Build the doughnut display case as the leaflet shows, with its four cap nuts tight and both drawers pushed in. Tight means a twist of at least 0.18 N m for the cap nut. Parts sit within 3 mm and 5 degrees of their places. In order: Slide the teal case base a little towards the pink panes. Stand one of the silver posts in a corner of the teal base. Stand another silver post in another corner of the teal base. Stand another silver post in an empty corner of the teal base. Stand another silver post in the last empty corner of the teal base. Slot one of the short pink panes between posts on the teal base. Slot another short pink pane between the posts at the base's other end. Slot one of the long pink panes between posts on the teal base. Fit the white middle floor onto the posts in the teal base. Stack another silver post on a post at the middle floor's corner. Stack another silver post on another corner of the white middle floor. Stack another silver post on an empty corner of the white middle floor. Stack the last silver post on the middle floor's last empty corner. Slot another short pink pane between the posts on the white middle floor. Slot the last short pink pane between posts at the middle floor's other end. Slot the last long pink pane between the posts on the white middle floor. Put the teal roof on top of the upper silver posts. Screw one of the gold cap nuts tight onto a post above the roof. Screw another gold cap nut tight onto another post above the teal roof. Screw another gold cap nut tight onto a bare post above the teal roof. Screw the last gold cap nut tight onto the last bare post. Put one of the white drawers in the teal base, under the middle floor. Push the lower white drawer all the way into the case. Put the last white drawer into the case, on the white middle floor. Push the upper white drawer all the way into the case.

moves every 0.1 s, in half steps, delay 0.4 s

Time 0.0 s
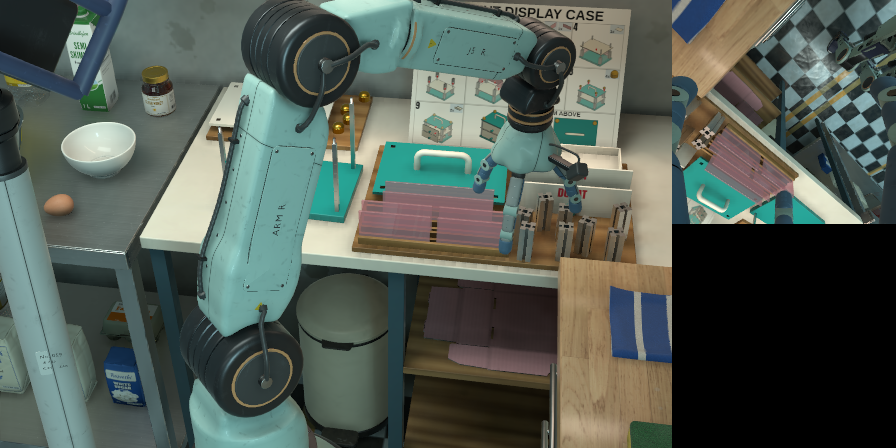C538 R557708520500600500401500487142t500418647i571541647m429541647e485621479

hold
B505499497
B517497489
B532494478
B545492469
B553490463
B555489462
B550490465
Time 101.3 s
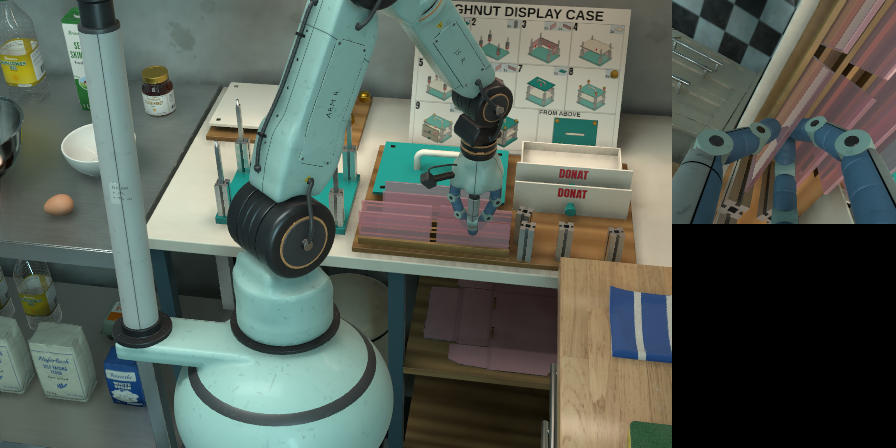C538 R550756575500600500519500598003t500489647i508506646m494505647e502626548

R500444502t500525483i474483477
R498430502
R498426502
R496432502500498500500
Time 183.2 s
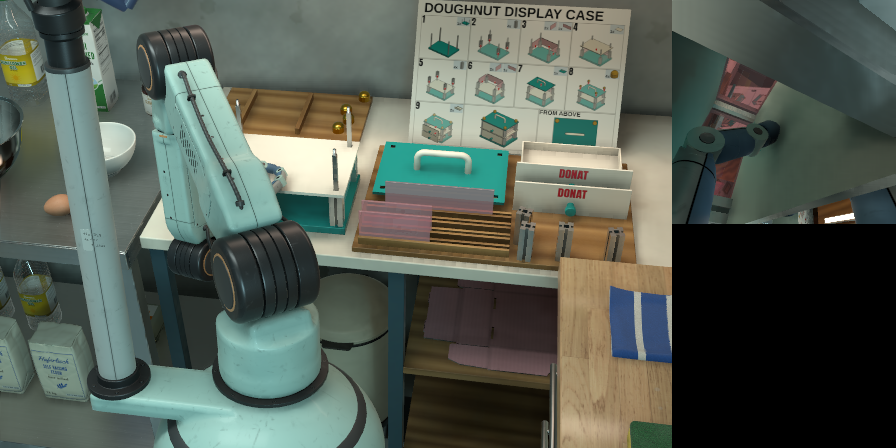C538 R462752611550492586499400491001t500489643i506505641m496505641e432671569

Rt500523484i474484475
hold
hold
Rt500514492i484490488m514490489
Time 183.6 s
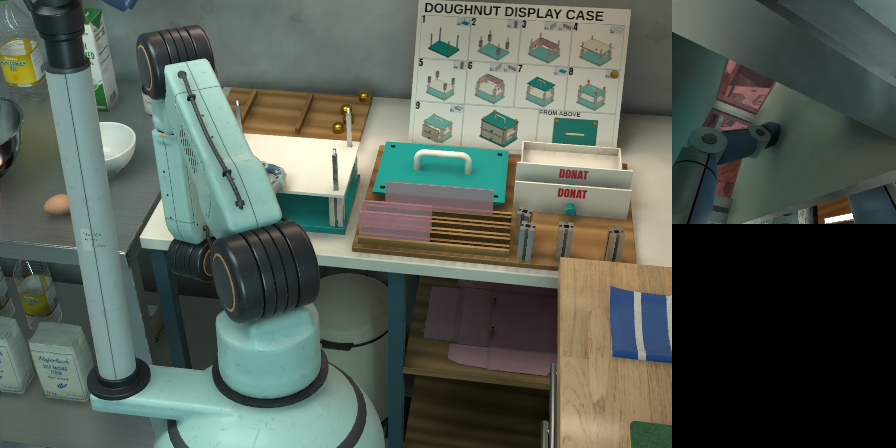C538 R461752611550491586499400491000t500490643i505504641m497504640e432671569

Rt500501499i498499499m502499499
Rt500498500i502501500m498501500
Rt500496500i503502500m497502500
Rt500491501i508505501m491505502
Rt500488502i510506503m488506504
Rt500492502i510506503m488505504
Rt500496502i508504503m491504503
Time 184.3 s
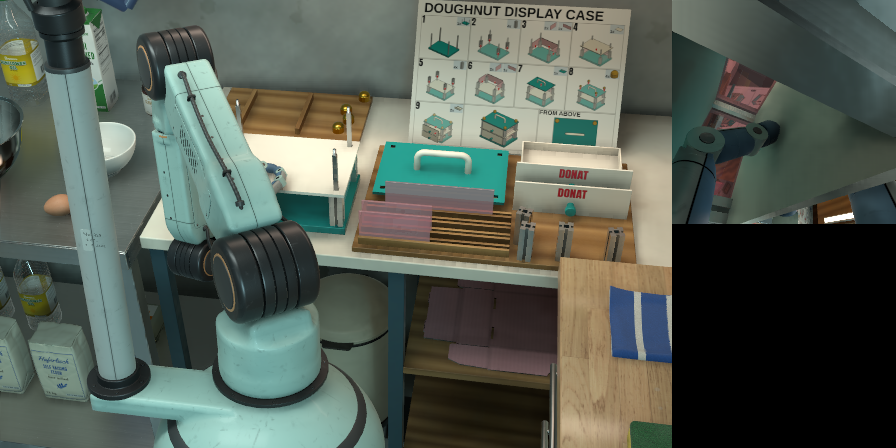C538 R462752611550491586499400491003t500487643i507505642m495505641e432671569

R498500494t500496501i507504502m493503502
R497498482t500497501m495502501
R492498466500502500500
R485500451500504500500m498501501
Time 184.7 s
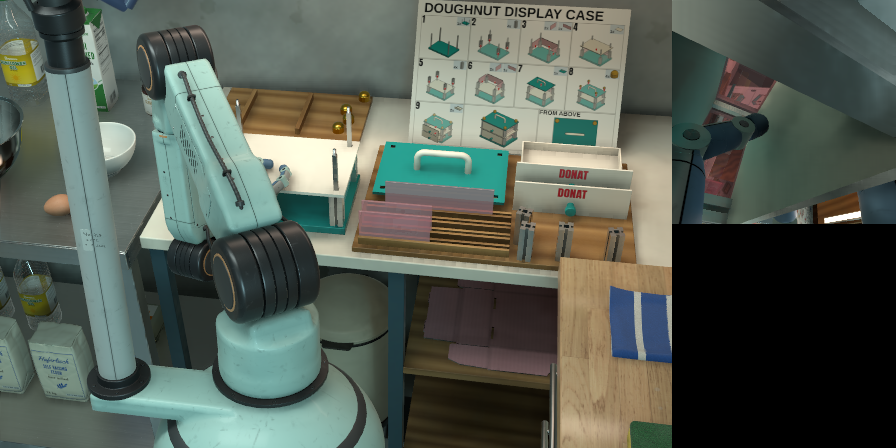C538 R462752611550492586499400491027t500476646i518511645m482511645e432671569

R480500443500506500500
R480500441500508500500
R480494445498510500500i501500500
R483480457496510502500
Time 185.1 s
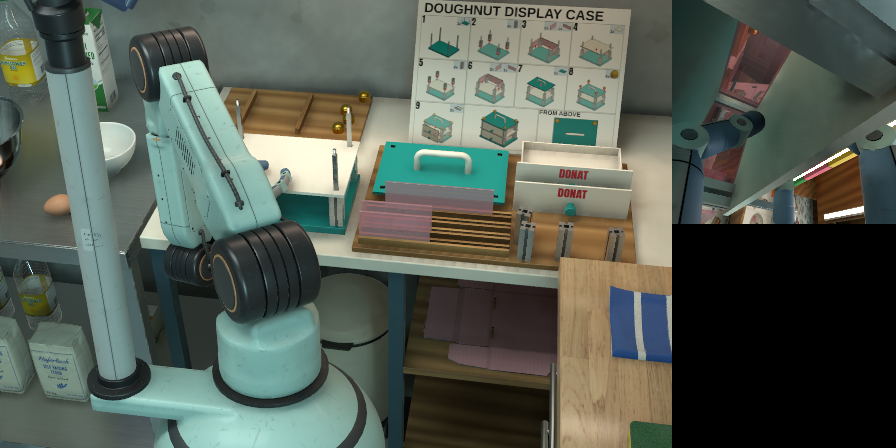C538 R460751604551492586499400491036t500473647i522513646m478513646e427671567

R488462473494510502500
R493448488492512503500
R496438498488512505500
R496434504488512505500
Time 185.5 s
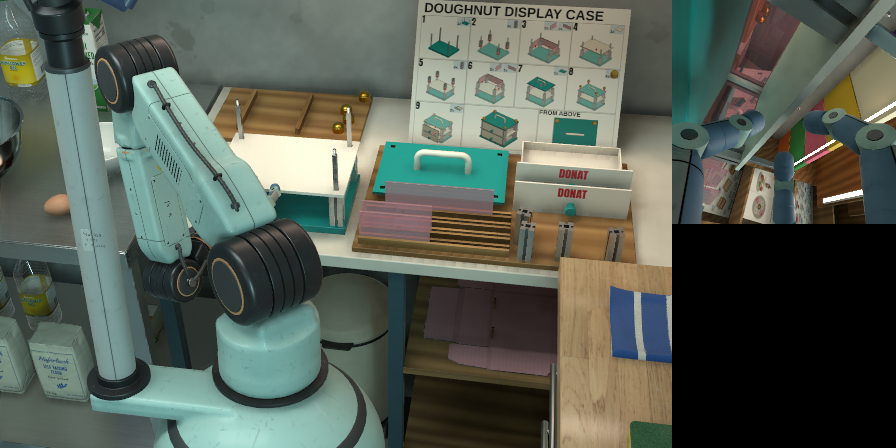C538 R456750593556493583499400493037t500473647i523513646m477513647e417669559

R501434508488510505500
R509438513485506509500
R517440519483502513500
R524444523481498515500
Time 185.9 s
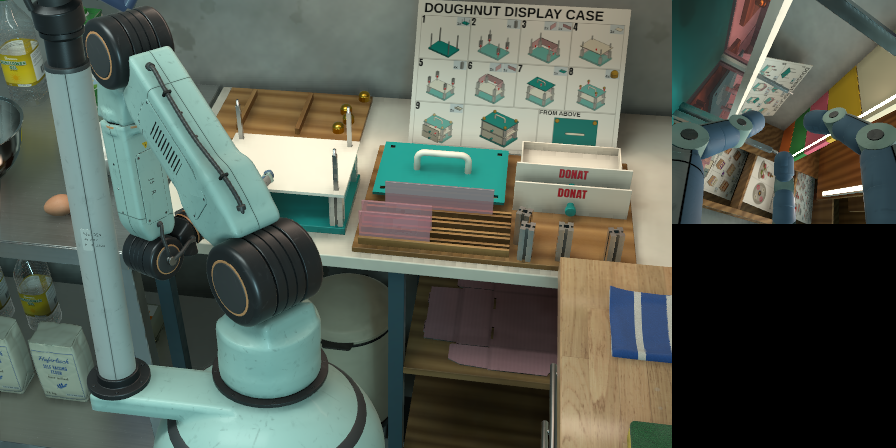C538 R455737591563501578502400500037t500473647i523513646m477513647e422650549

R526446524481496515500
R528444526481496515500
R526446526481496515500
R528446528481498515500
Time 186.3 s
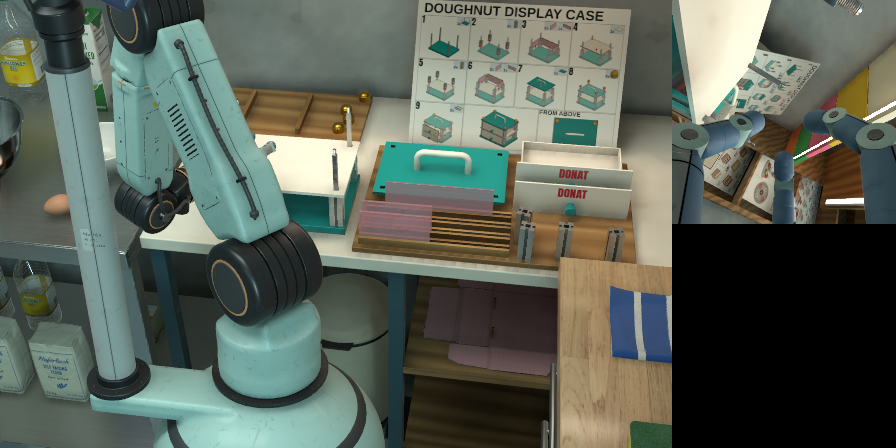C538 R458725595563516576510401513037t500473647i523513646m477513647e439631536

R526450526483498515500
R524454523485498513500
R519462519487498511500
R513470515491498509500
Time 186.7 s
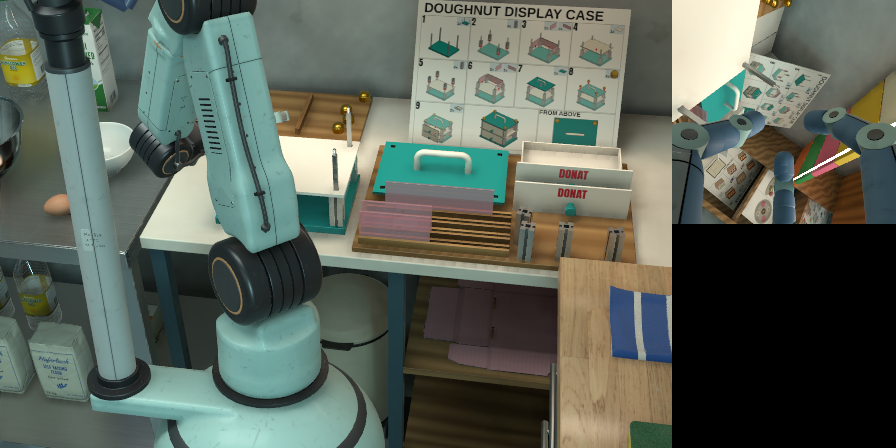C538 R464714601559534573521406527037t500473647i523513646m477513647e458619519

R509482509494498506500
R504492504496500502500
hold
hold
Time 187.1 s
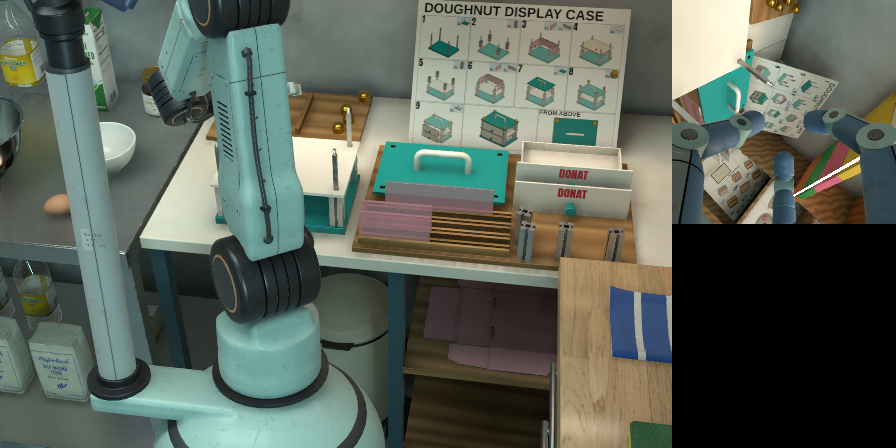C538 R468706605554546570528411536037t500473647i523513646m477513647e466616508

hold
R500500502
R499502512500496502500
R500502524502494506500
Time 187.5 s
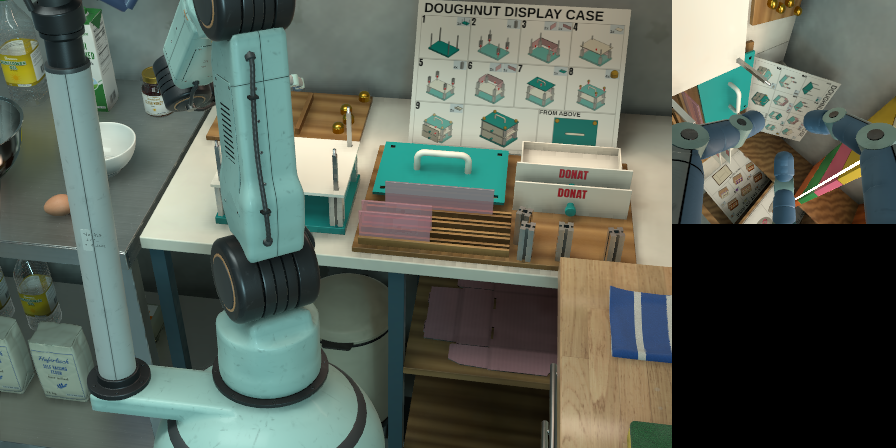C538 R468705605554548569529412538037t500473647i523513646m477513647e467616507

R500504536503490510500
R503504548501486514500
R506502558501484516500
R510502561501482516500
R514504565499478518500
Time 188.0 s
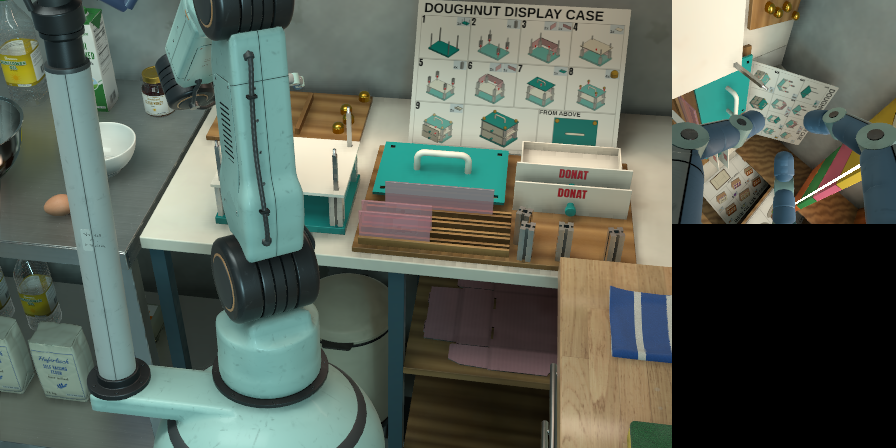C538 R468705609550548572530413538037t500473647i523513646m477513647e467616508

R522504561495474518500
R534504554493472516500
R543506541489474517500
R556508528483474515500
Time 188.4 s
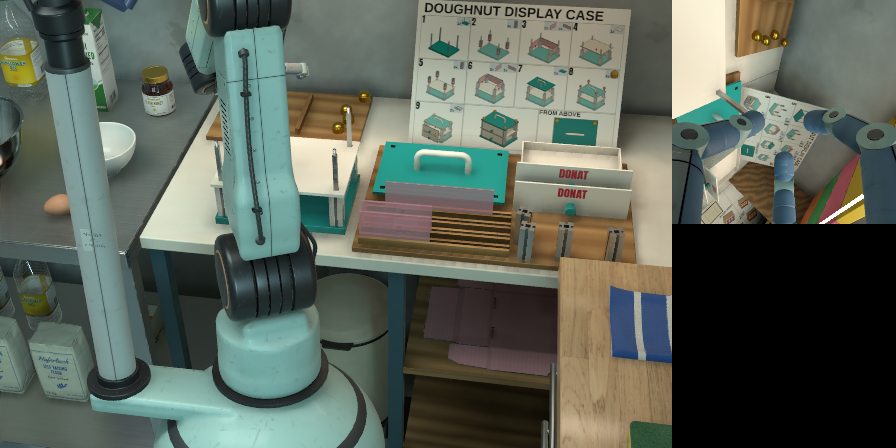C538 R469706622535553577535416542037t500473647i523513646m477513647e467617511

R575510515479472509500
R600512499474470502500
R625514484470472494500
R646518464467472486500
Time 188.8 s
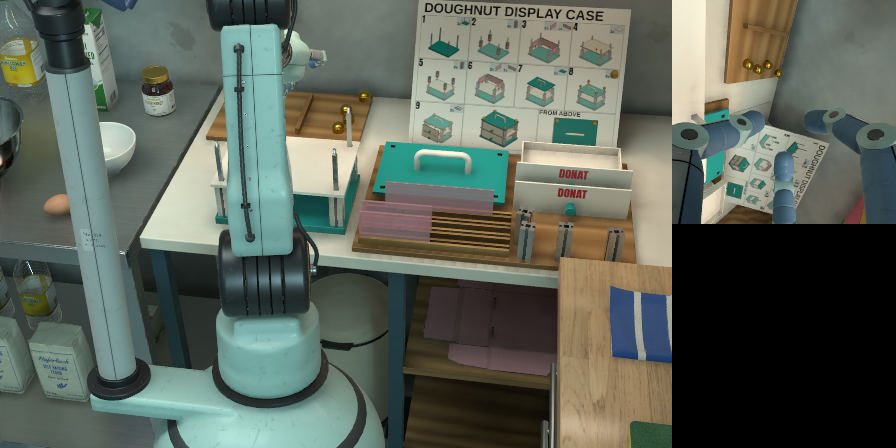C538 R476708633513562577536424554037t500473647i523513646m477513647e470618515

R661520443463474482500
R663518419459480485500
R664514397455484487500
R653508382455490489500
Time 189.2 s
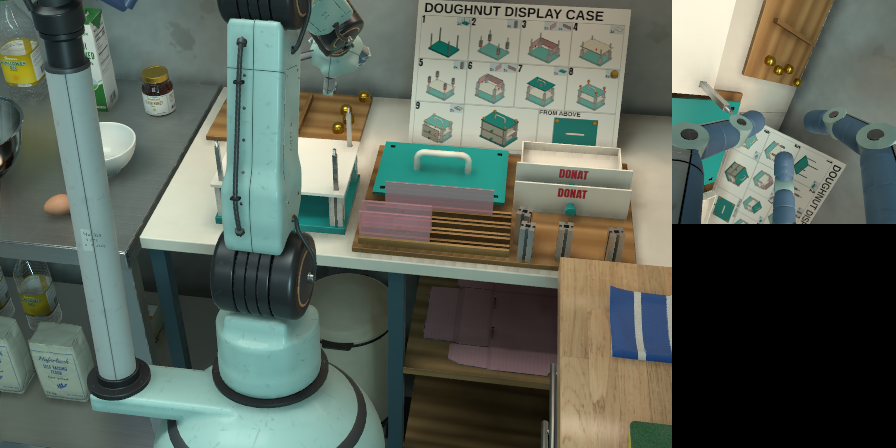C538 R499711631498576564522437575037t500473647i523513646m477513647e476620520

R638502375457494491500
R618498374460498495500
R600494381464500498500
R579490395468500500500
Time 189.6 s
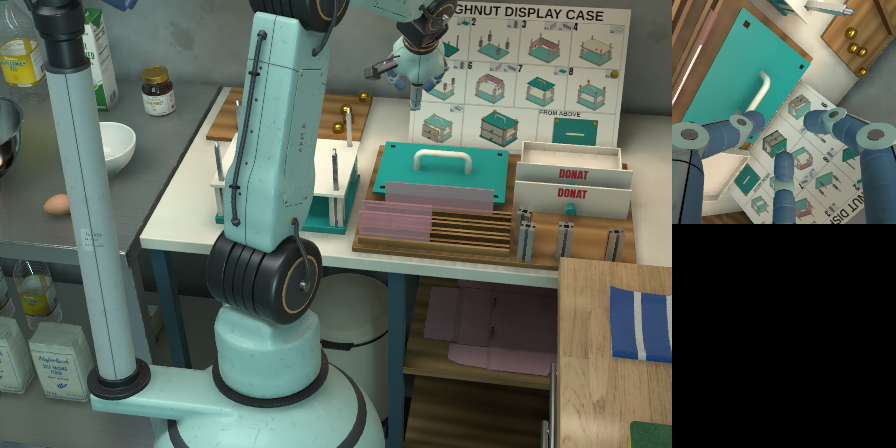C538 R534715611498592538504462592037t500473647i523513646m477513647e487623524

R558490414474502500500
R538492439480502499500
R520494467488502499500
R507498489
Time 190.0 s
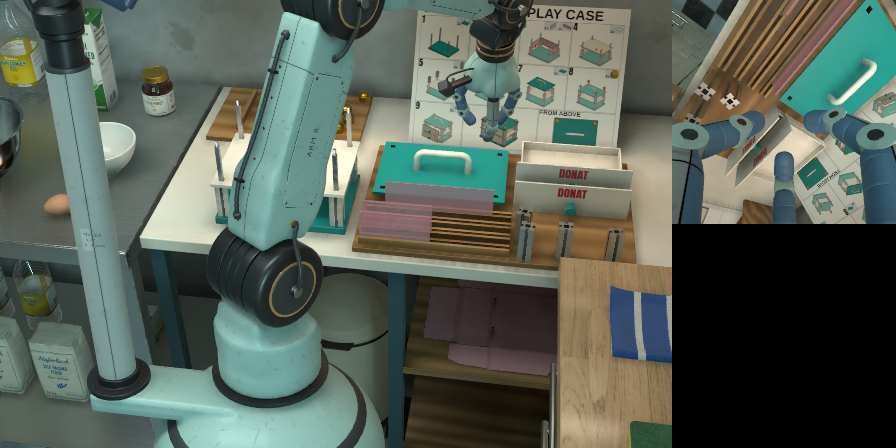C538 R559714584500599512502488599037t500473647i523513646m477513647e496625524

hold
R498502502
hold
R500502502
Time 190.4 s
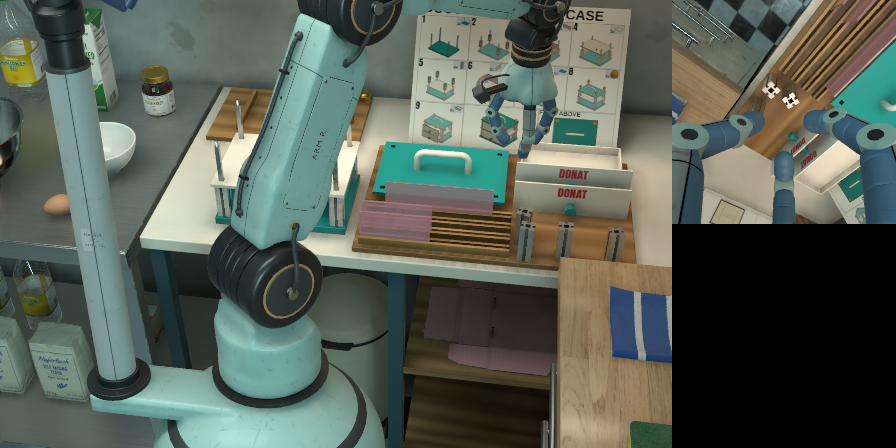C538 R567712571500600500503500600037t500473647i523513646m477513647e498626523

R512508499
R528518496
R548530493
R562538492t500499500m499500500
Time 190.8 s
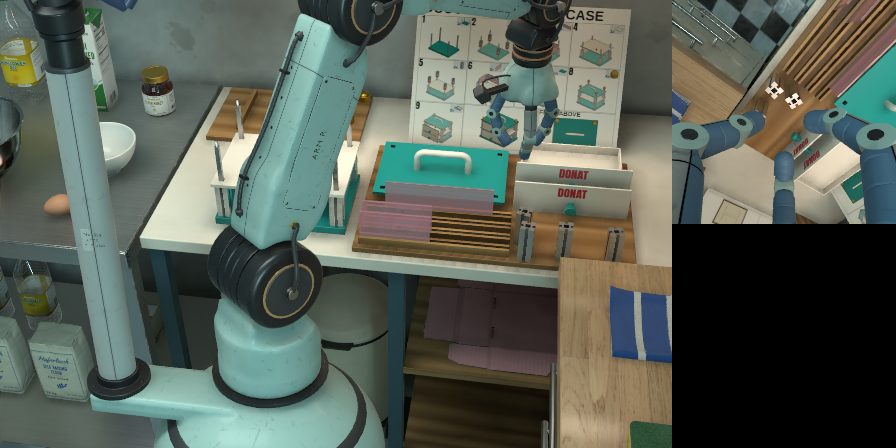C538 R566713571500600500503500600037t500473647i523513646m477513647e498626523

R565544490
R567546488
R565544490
R565544490
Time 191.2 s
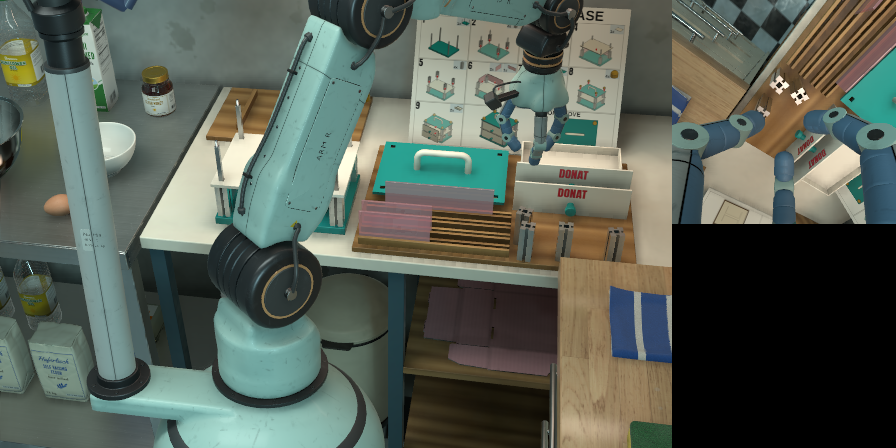C538 R574717570500600500503500600037t500473647i523513646m477513647e506630526

R565544490500498498500
R565544490i501501500
R561544490
R559548490
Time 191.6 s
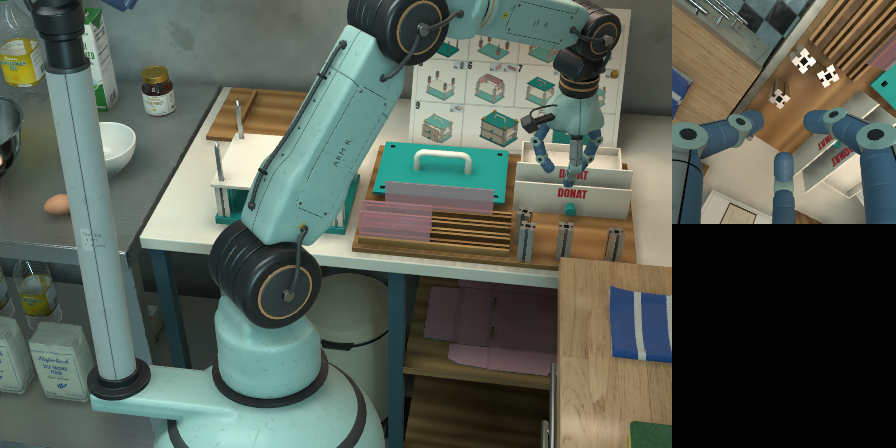C538 R588727568499600500503500600038t500473647i523513646m476514647e518639528

R548554493
R536560496
R520560497
R508558497
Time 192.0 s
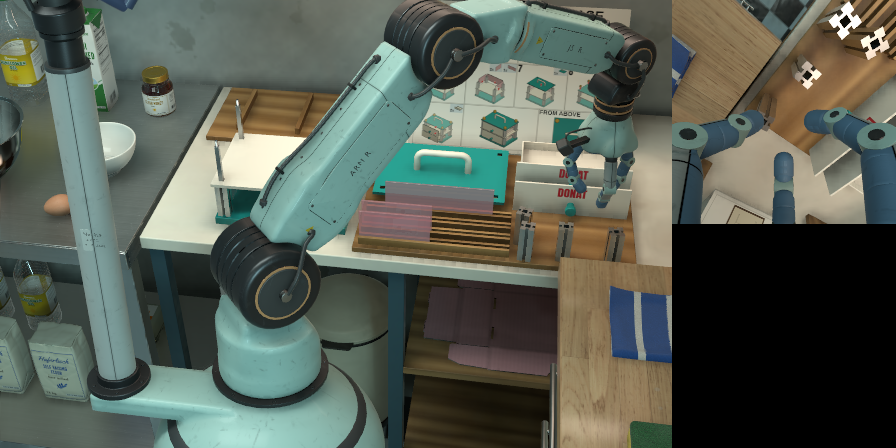C538 R602737566500600500502500600039t500473647i524514646m476514647e529650530

R500548498
R498534500
R498518500
hold
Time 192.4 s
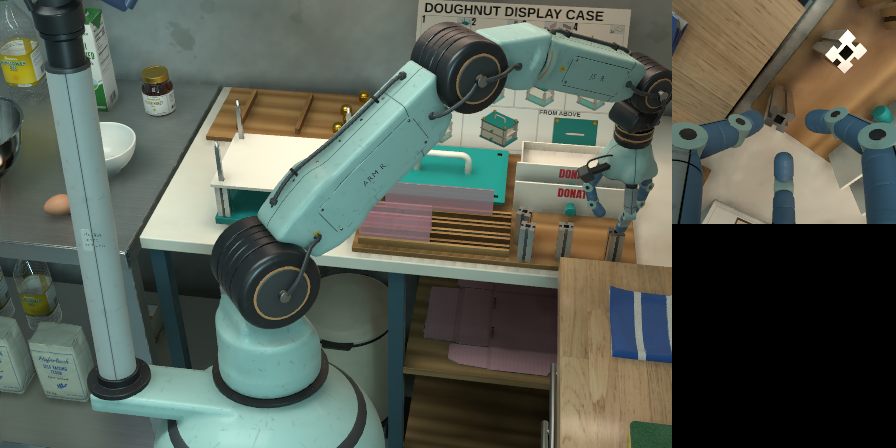C538 R609749565500600500502500600039t500473647i524514646m476514647e535657531

hold
Rt500505500i497498500m505497500
Rt500512500i490494500m511494500
Rt500512500m511494500
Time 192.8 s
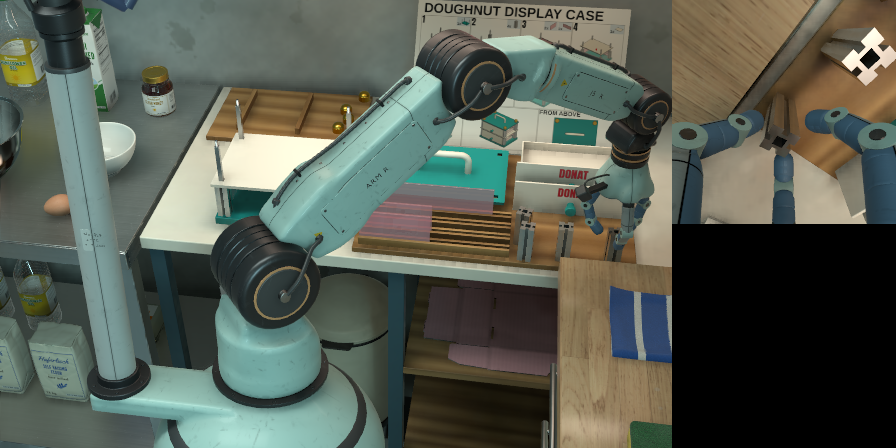C538 R608756565500600500502500600039t500473647i524514646m476514647e536659532

Rt500505500i491495500m506497499
Rt500503498i496497498m506497497
Rt500510494i487493492m516491490
Rt500517491i478489486m524487485
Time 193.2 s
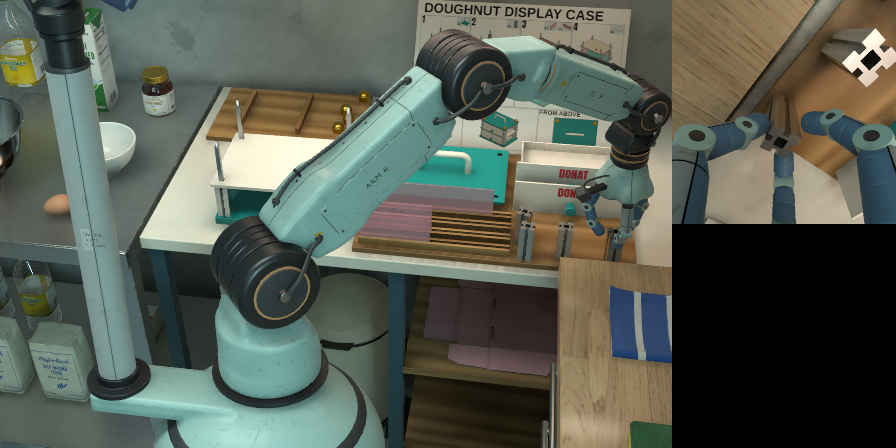C538 R608755565500600500502500600025t500481647i519511647m482510648e536659532

Rt500519490i476488484m525486483
Rt500516492i476488485m525489485
Rt500512494i478490487m523492487
Rt500508496i483493491m519495490
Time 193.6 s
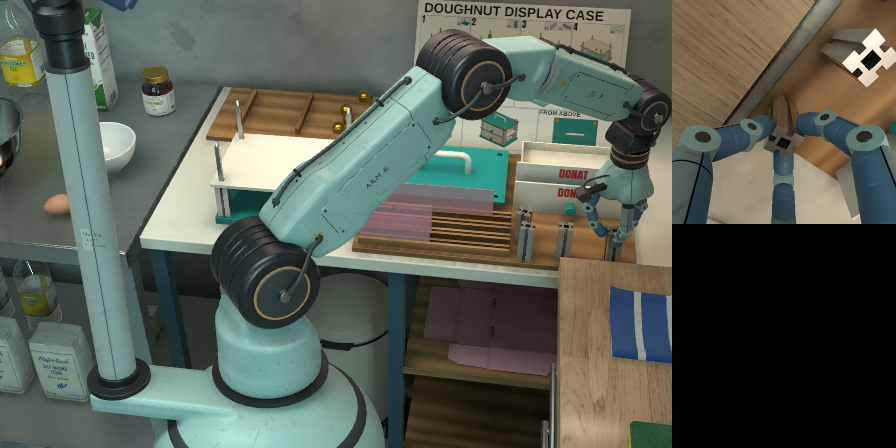C538 R608756565500600500502500600020t500484645i518509646m484507646e536659532

hold
Ri482493491m520494490
Rm520494490
hold
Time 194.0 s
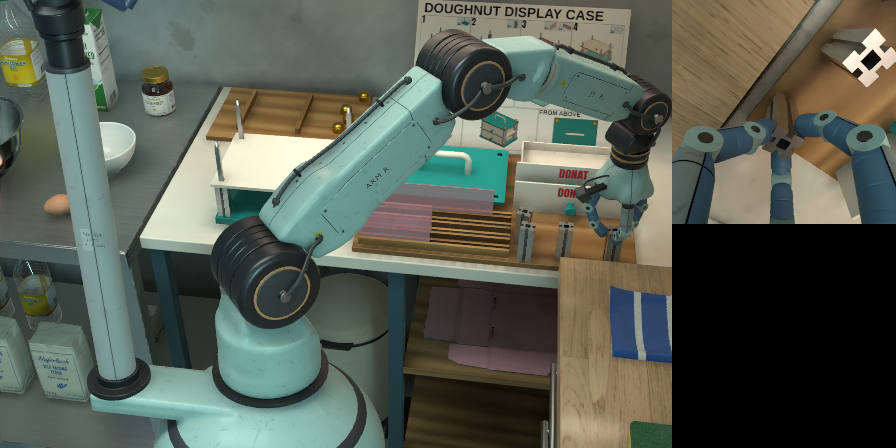C538 R608756565500600500502500600018t500486645i518509646m484507646e536659532

R500498500
R500484500
R500464502i481494491m520495490
R500442502
R500424500i480494490m522494489
R498420500t500510495i477493488m524493487
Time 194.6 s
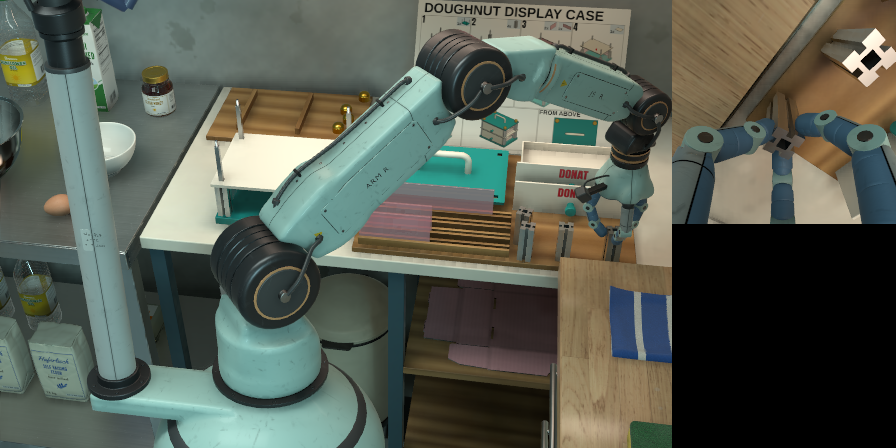C538 R608755565500600500502500600019t500486645i518509646m484508646e535658531

R494422502t500512494i475491486m526492485
R480436507i474491485m528491484
R465450510500502500500
R445468516m528491483
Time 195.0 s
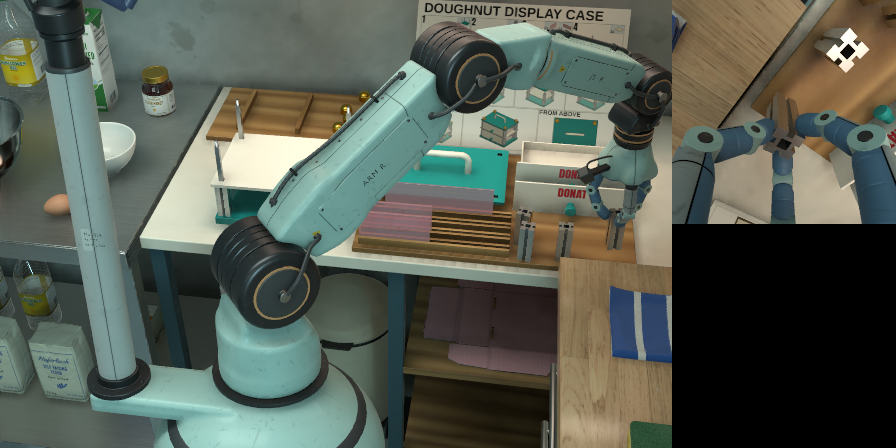C538 R609742565501600500502500600019t500486645i518509646m484508646e532653530

R429480519500502502500
R421486519502502502500
R419486519502504500500
R419486519
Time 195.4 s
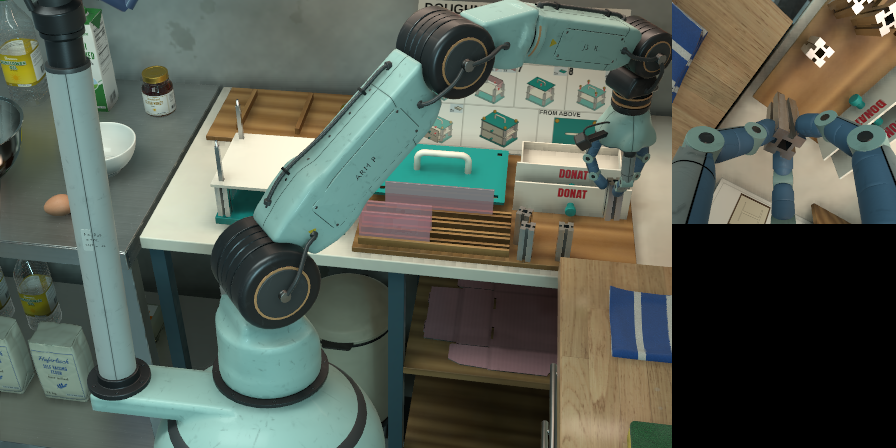C538 R603729567501600500503500600018t500487644i518509646m484508646e525645529

R421486521500502502500t500510495i473491485m528492483
R421488521500502502500
R419488523
R419488523500502502500
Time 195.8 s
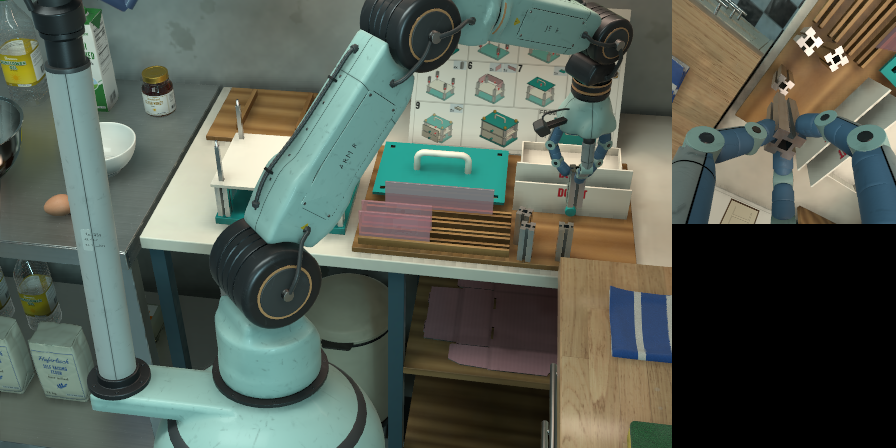C538 R586726571501600501505499600018t500487644i518509646m484508646e512635528

R419488523502504502500t500509496i474492485m528492484
R421488521
R421486521500502500500
R421488521500502500500
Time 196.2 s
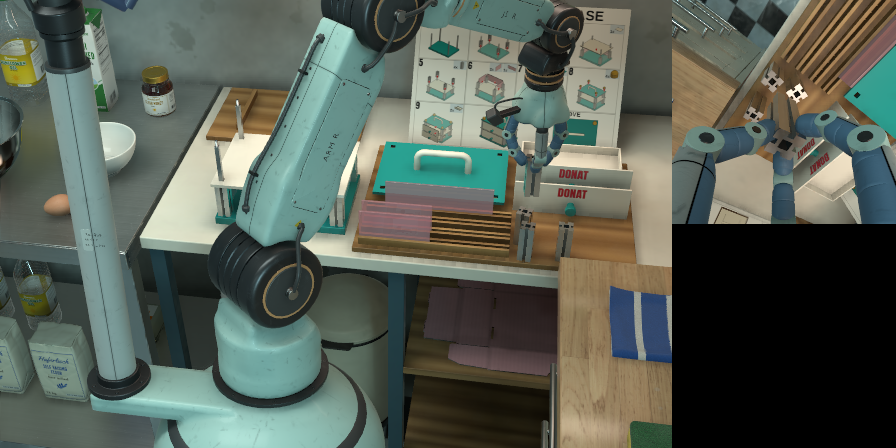C538 R568723576501600501506499600018t500487644i518509646m484508646e501629527

R419490523500504502500
R419490521t500508496i473493485m528493483
R421490521502502502500
R421488521502502502500
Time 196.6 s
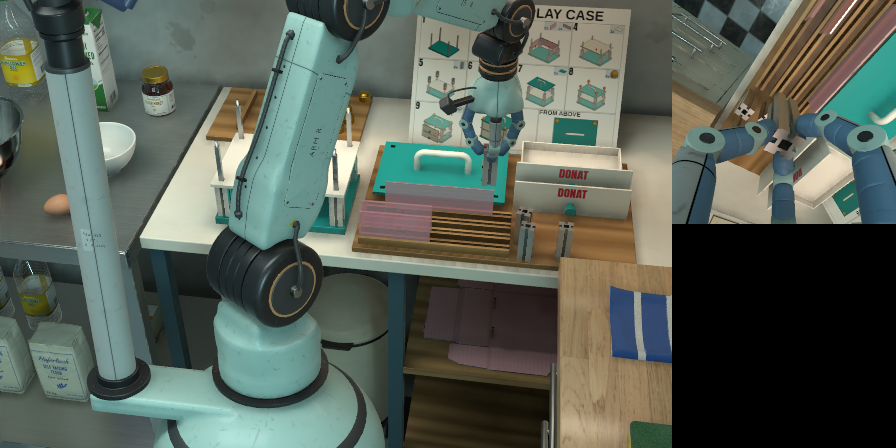C538 R551721581501600502509498600018t500487645i518509646m484508646e491624524

R421486521
R421488523500502500500
R423488523502504500500
R421488521502504502500
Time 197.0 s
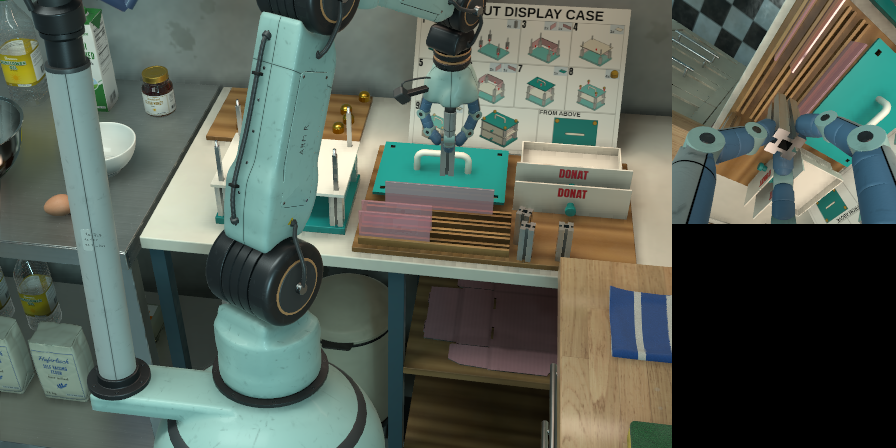C538 R534719585501600503511497599018t500487645i518510646m484508646e483621521

R421488521t500507497
R421490521500502502500
R423490521
R429490519502502502500
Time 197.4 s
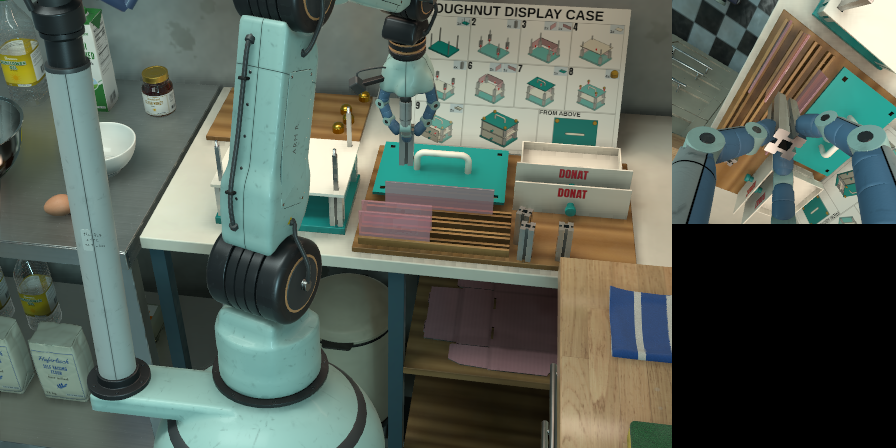C538 R517716590502600504513496599018t500487645i518510646m484508646e477619517

R437490514t500506497i472494484m529494483
R453492511500502500500
R466494508500502500500
R482498505
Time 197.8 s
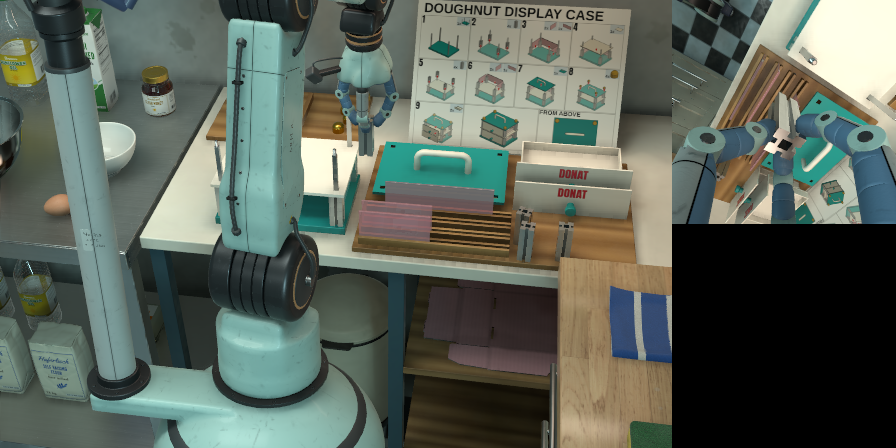C538 R500714595501600504514496599018t500487645i518510646m484508646e473618516

hold
hold
R498500498500500502500
R496500496
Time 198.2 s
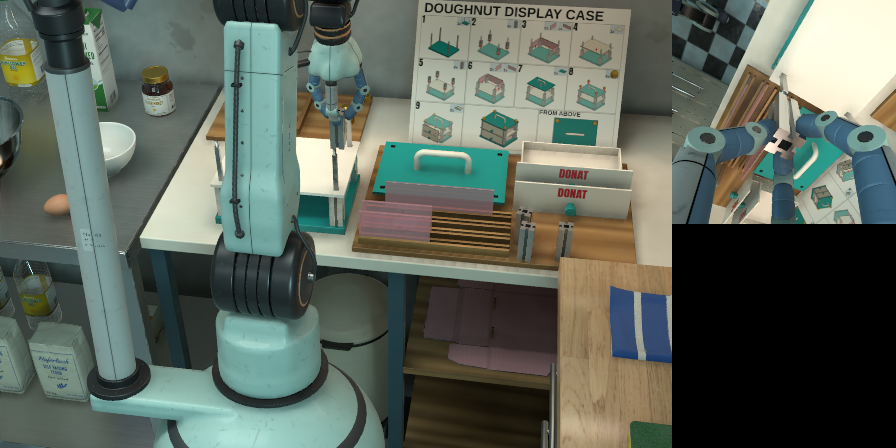C538 R490712597502600504516496599018t500487645i517510646m484508646e472618515

R498500498498498500500
Rt500505498
R500500500500500500500
hold
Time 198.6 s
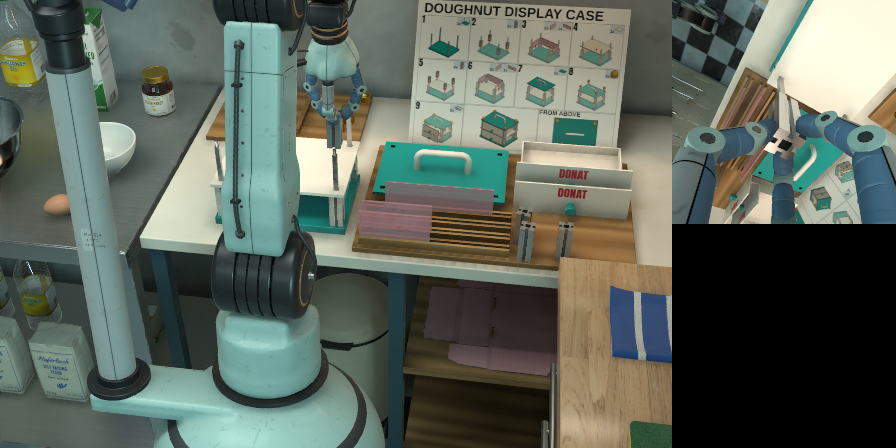C538 R490713597501600504516496599018t500487645i517510646m484508646e472618515

hold
hold
R500502500
R500504500
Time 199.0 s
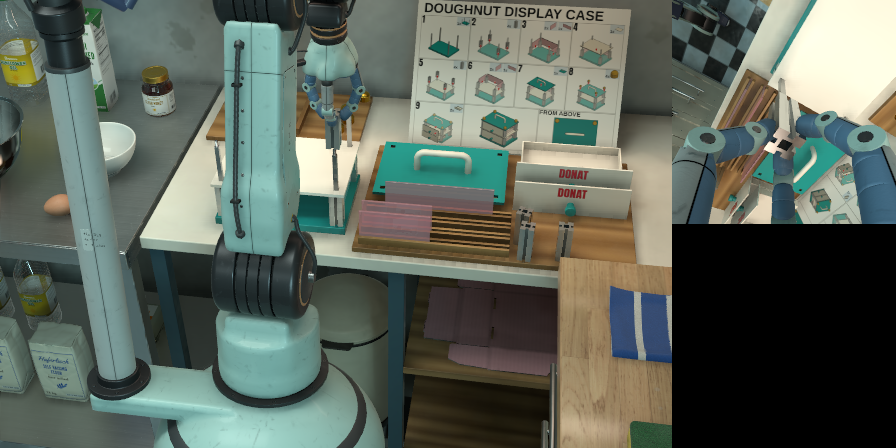C538 R490713597501600504515496599018t500487645i517510646m484508646e472618515

R500508500
R500508500
R500508498
R498508498
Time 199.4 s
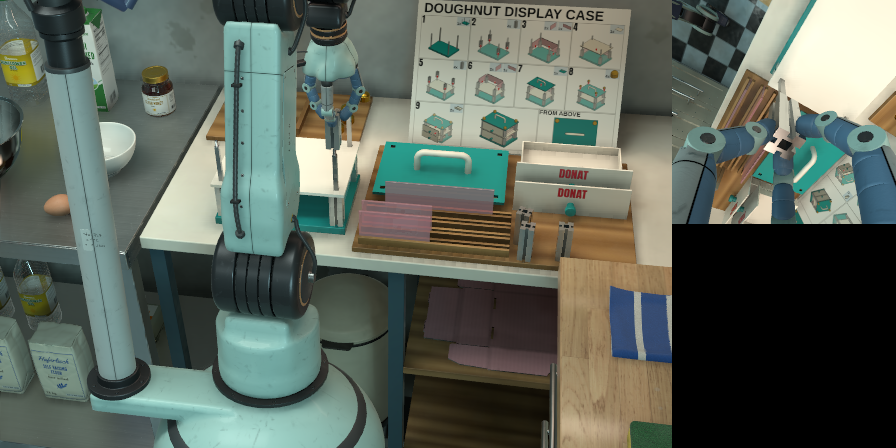C538 R490713597501600504515496599018t500487645i517510646m484508646e472618515

R498510500
R500510502500500498500
R500508502
R500508500
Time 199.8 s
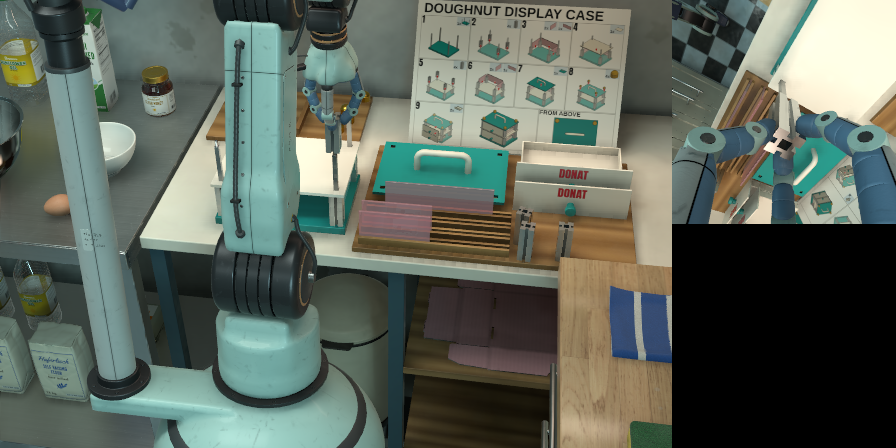C538 R490715596501600504515496599018t500487645i517510646m484508646e472618516

R500510498
R500510500
R500508500
hold
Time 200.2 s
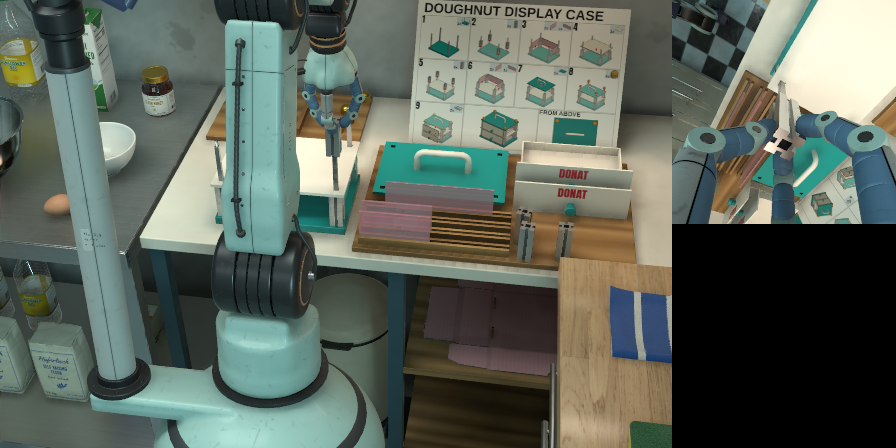C538 R490717597502600504515496599018t500487645i517510646m484508646e472618517

hold
hold
R500506500
R500512500
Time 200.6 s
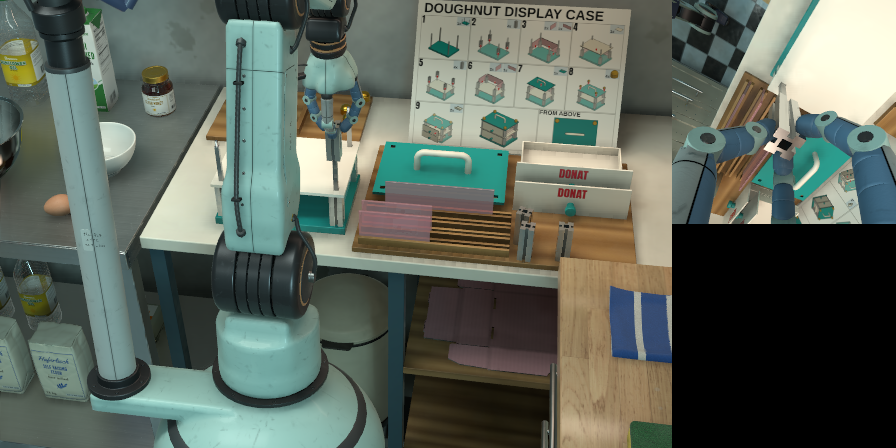C538 R490719596502600504515496599018t500487645i517510646m484508646e472619517

R500520500
R498526500
R498530500
R500530500
R500528500
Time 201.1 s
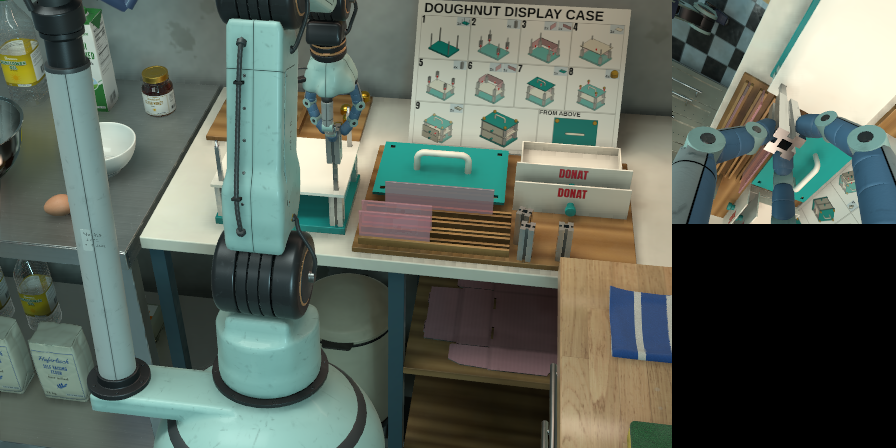C538 R490721596502600504515496599018t500487645i517510646m484508646e473619518

R500528500
R500526500
R500522500
R500516500
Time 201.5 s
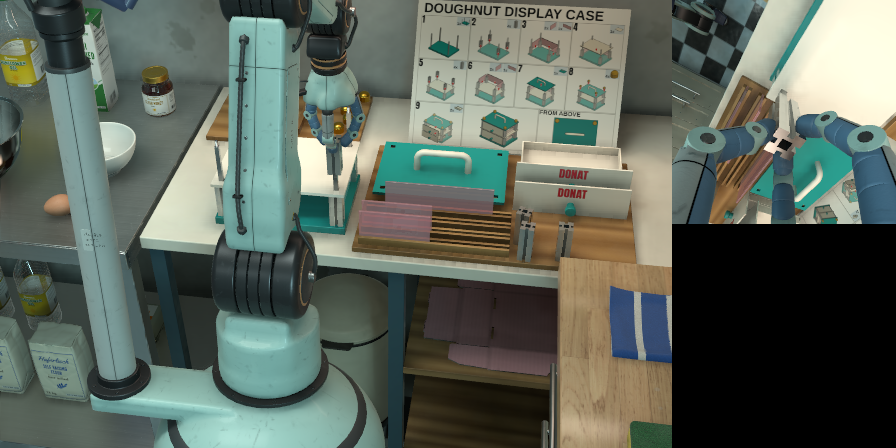C538 R490728597502600504515496599018t500487645i517510646m484508646e473620521

R500510500
R500506500
hold
hold
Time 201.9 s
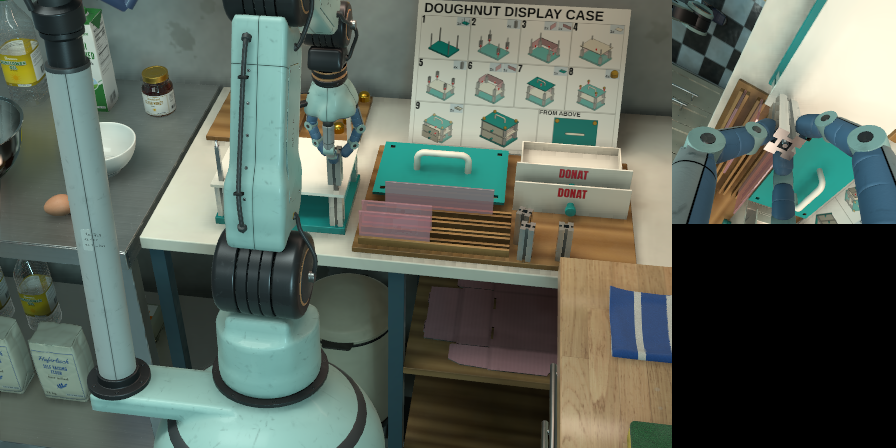C538 R490732597502600504515496599018t500487645i517510646m484508646e474621524

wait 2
R498502500
R498504500
R500506500
R500506500
R500506500
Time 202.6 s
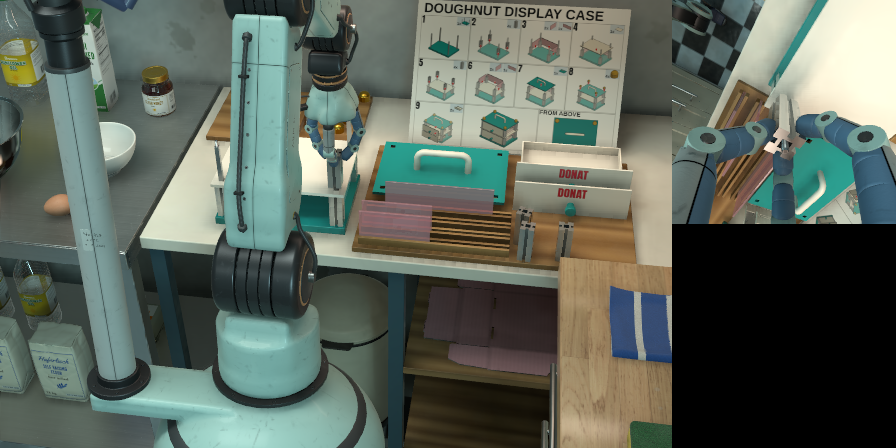C538 R490733597502600504515496599018t500487645i517510646m484508646e474621524

R500504500
R500504500
R500504500
R500504500
